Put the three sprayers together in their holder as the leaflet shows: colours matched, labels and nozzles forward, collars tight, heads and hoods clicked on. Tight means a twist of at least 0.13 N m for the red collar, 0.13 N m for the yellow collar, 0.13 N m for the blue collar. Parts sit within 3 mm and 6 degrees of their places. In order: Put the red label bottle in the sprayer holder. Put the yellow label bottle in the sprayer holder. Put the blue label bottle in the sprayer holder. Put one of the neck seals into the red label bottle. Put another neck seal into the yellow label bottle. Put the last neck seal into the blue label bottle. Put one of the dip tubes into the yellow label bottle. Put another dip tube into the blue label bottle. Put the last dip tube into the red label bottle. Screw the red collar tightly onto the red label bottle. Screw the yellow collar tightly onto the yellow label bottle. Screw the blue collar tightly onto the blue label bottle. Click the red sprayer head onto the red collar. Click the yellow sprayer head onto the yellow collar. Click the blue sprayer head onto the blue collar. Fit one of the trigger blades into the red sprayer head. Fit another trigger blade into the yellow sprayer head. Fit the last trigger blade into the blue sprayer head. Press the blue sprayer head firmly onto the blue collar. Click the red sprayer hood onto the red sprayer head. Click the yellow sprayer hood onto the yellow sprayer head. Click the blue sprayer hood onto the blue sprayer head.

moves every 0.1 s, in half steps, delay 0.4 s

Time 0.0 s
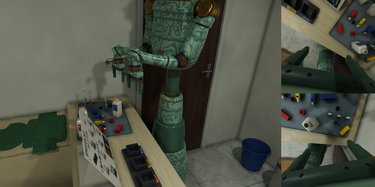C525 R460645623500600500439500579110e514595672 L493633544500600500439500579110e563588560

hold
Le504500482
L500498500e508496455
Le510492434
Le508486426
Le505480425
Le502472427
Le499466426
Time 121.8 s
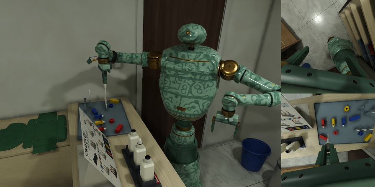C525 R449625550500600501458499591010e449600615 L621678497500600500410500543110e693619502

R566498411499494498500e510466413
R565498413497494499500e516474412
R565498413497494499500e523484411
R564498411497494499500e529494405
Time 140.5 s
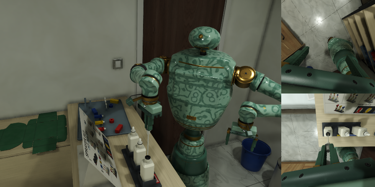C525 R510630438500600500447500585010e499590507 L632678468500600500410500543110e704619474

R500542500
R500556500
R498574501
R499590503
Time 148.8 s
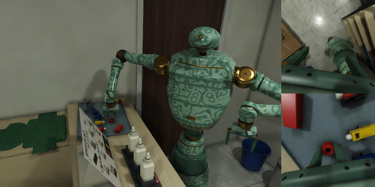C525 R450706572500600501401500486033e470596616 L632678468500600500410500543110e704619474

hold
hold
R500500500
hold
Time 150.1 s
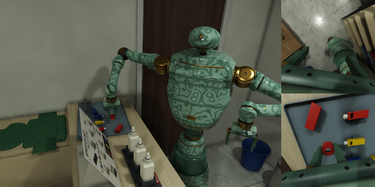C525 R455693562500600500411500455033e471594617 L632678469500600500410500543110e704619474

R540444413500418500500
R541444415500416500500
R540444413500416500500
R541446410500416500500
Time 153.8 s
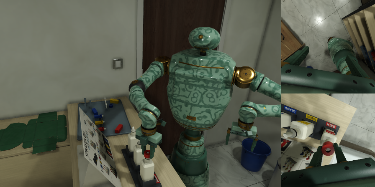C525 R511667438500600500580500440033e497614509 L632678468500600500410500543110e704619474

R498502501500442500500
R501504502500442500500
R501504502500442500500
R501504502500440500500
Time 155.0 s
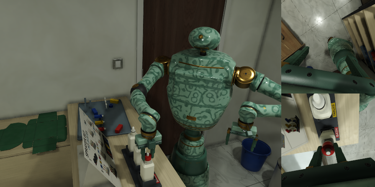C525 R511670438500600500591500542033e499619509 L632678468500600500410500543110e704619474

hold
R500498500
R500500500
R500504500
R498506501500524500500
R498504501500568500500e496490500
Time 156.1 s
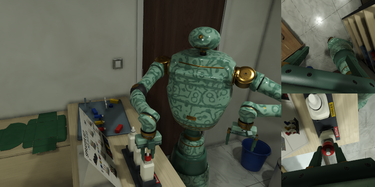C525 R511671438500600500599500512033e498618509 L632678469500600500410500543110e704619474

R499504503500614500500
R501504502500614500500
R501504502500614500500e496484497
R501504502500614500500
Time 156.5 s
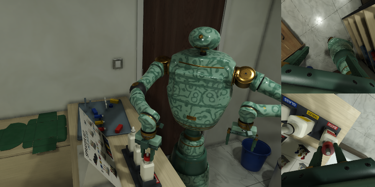C525 R511671438500600500576500435033e498616509 L632678469500600500410500543110e704619474

R501504502500616500500
R501504502502616499500
R501504502499614498500
R501504502499612498500
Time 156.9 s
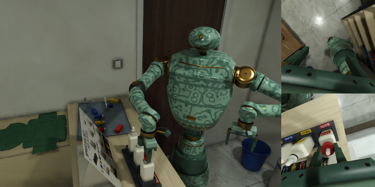C525 R511671438499600500493499400033e497614509 L632678468500600500410500543110e704619474

R500504500499616498500
R502504499500616500500
R502504499500614500500e501484497
R502504499499614498500
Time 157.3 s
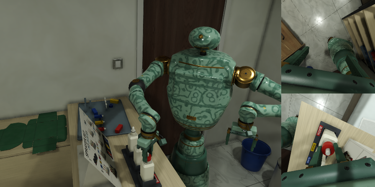C525 R511671438499600500428499430033e497612509 L632678468500600500410500543110e704619474

R500504500497614499500
R502504499498616501500
R502504499498614501500
R502504499497614499500e499484498
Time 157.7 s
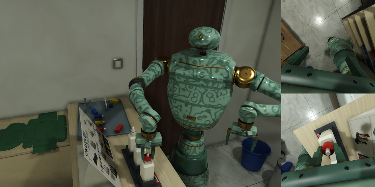C525 R511671438499600501400499505033e497609508 L632678469500600500410500543110e704619474

R500504500497616499500
R500504500498614501500
R500504500500614500500
R500504500500614500500
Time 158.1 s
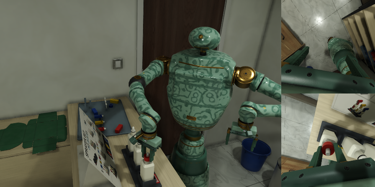C525 R511671438500600501437499578033e497606508 L632678469500600500410500543110e704619474

R500504500498614501500e503482496
R500504500498590501500
R500504500498546501500
hold
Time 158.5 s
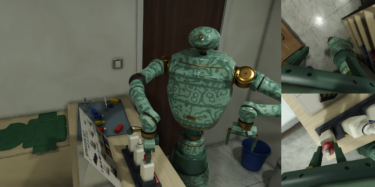C525 R511671438500600500515500599033e498603508 L632678468500600500410500543110e704619474

hold
R500504500500500500517
hold
hold
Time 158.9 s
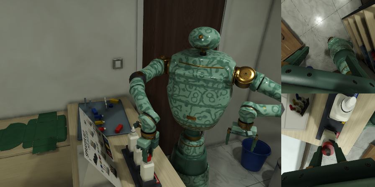C525 R511671438500600500561500579033e498601507 L632678469500600500410500543110e704619474

hold
R501498502500492500500
R501498502500454500500
R500500500500412500500
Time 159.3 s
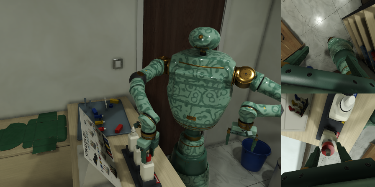C525 R511672438500600500562500579050e498601507 L632678468500600500410500543110e704619474

R500500500500390500500
R501498502500388500500
R501500502500388500500e497510504
R501500502500386500500
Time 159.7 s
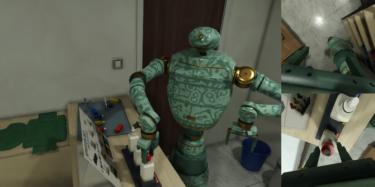C525 R511672438500600500542500591050e498602507 L632678468500600500410500543110e704619474

R501500502500386500500
R499500503500386500500
R498498501500386500500
R500500500500386500500
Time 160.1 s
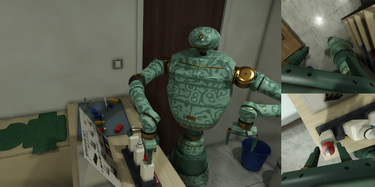C525 R511672438500600500463500593050e497605508 L632678468500600500410500543110e704619474

R500500500500388500500
R501500502500388500500e499508503
R498498501500386500500
R498498501500386500500
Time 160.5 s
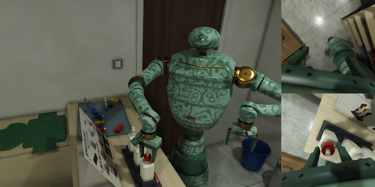C525 R511672438500600500406500535050e497609509 L632678468500600500410500543110e704619474

R499500503500388500500
R500498500498388501500
R500498500498386501500
R500498500500388500500
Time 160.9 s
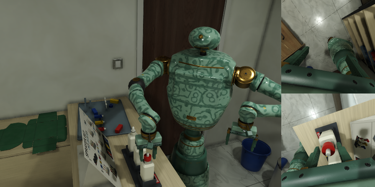C525 R511672438500600500411500454050e497611509 L632678468500600500410500543110e704619474

R500498500500386500500
R501500502500386500500e502506499
R500500500498386501500
R500500500498394501500
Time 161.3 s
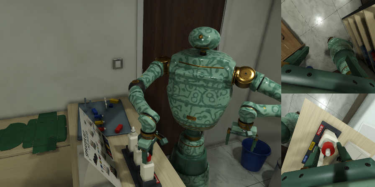C525 R511672438500600500473500404050e497614509 L632678468500600500410500543110e704619474

R500500500500434500500
hold
hold
R501498502500500500460
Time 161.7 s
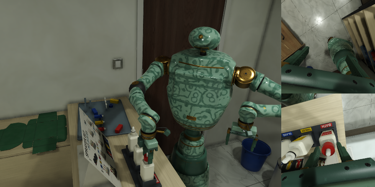C525 R511672438500600500553500415050e498616509 L632678468500600500410500543110e704619474

R501498502500500500460
R500498500500500500460
R500500500500500500490
R500500500498508501490
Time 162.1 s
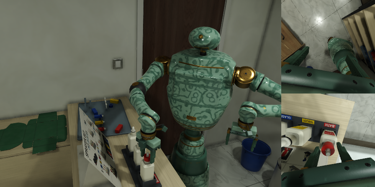C525 R511672438500600500568500427050e498617509 L632678468500600500410500543110e704619474

R498500501498544501490
R498500501500584500500
R498500501500604500500
R501500502501608502500
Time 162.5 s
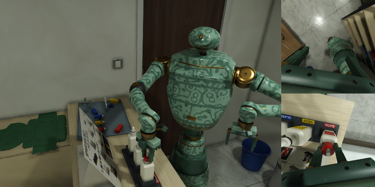C525 R511672438500600500568500427034e498617509 L632678468500600500410500543110e704619474

R499500503501608502500e497484499
R499500503500608500500
R499500503500606500500
R501500502500606500500
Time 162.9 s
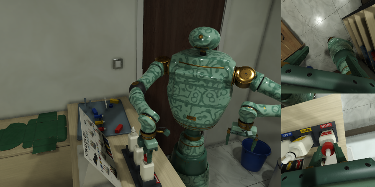C525 R511672438500600500515500401034e497615509 L632678468500600500410500543110e704619474

R500500500500606500500
R500500500500610500500
R501500502500610500500e500486496
R501500502500608500500
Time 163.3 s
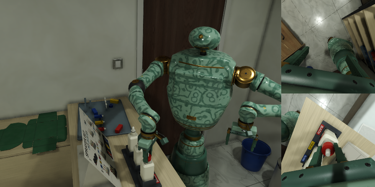C525 R511672438500600500441500419034e497613509 L632678468500600500410500543110e704619474

R500500500500608500500
R500500500500608500500
R500500500500606500500e501482497
R501500502500608500500
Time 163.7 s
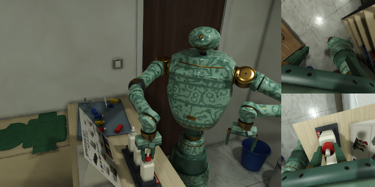C525 R511672438500600500400500495034e497610509 L632678468500600500410500543110e704619474

R501500502500608500500
R501500502500608500500
R501500502500606500500
R500500500500598500500
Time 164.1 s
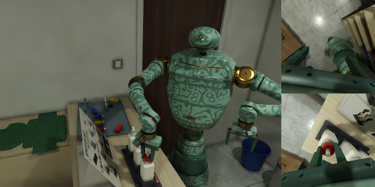C525 R511672438500600500420500560034e497607508 L632678468500600500410500543110e704619474

R500500500500564500500
R501500502500526500500
hold
hold
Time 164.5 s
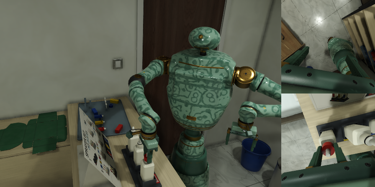C525 R511672438500600500485500599034e497604508 L632678468500600500410500543110e704619474

R500500500500494500500
R498498501500486500518
hold
R500498500500496500500
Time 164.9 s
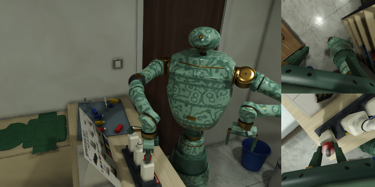C525 R511672438500600500504500600034e497604508 L632678468500600500410500543110e704619474

hold
hold
hold
R499482503
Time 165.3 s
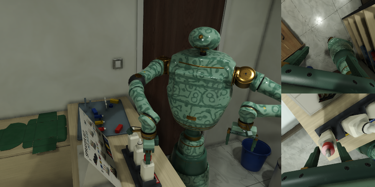C525 R511672438500600500498500600052e497604508 L632678468500600500410500543110e704619474

R499460503500498500500
R495434507500494500500
R489424517500484500500e475454518
R470440541500460500500e450460538
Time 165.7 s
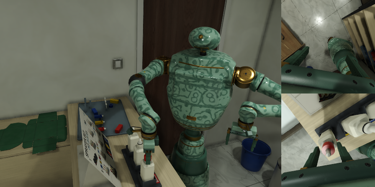C525 R511671438500600500498500600052e497604508 L632678468500600500410500543110e704619474

R452466567500436500500
R438488583502422499500
R433498588502414499500
R433500590502410499500
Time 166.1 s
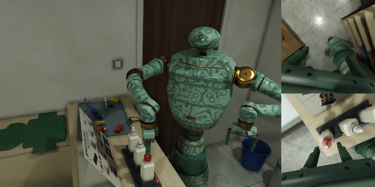C525 R508657442500600499483501599052e490595512 L632678468500600500410500543110e704619474

R430498594503408501500
R431500596503410501500
R429502597502408499500
R427502593502408499500
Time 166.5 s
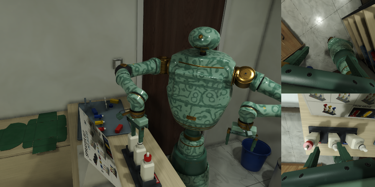C525 R494656460500600499430501571052e474597530 L632678468500600500410500543110e704619474

R427502593503408501500
R429502592501410502500
R430502594501410502500
R430502594503410501500
